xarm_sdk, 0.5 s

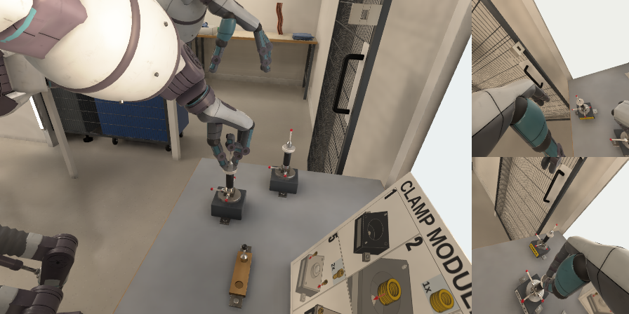R 712 -154 153, 0 0 -100, 100 9 0, 0, tips 23 44 153, 25 71 155, 9 55 79. L 774 14 335, 0 0 -100, -100 0 0, 119, tips 21 14 152, 30 -130 154, 6 -130 154. Base. Camera 582 -694 496, 22 83 -52, 97 -24 3
right.set_servo_cartesian([712.4, -154.1, 153.0, 179.8, 0.2, 95.1])
right.set_gripper_position(0)
right.move_thumb(23.1, 43.9, 153.4)
right.move_index(24.6, 71.5, 155.2)
right.move_middle(9.0, 55.5, 78.8)
left.set_servo_cartesian([774.1, 14.2, 334.5, 180.0, 0.0, -90.0])
left.set_gripper_position(850)
left.move_thumb(21.4, 13.5, 151.9)
left.move_index(29.9, -129.6, 153.6)
left.move_middle(5.8, -130.1, 154.5)
base.move(0.0, 0.0, 0.0)

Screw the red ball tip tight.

right.set_servo_cartesian([712.4, -154.4, 152.7, 179.9, 0.2, 95.1])
right.set_gripper_position(67)
right.move_thumb(22.0, 37.2, 153.2)
right.move_index(23.0, 79.2, 154.3)
right.move_middle(9.0, 54.5, 84.8)
left.set_servo_cartesian([774.2, 14.0, 334.5, 180.0, 0.0, -90.0])
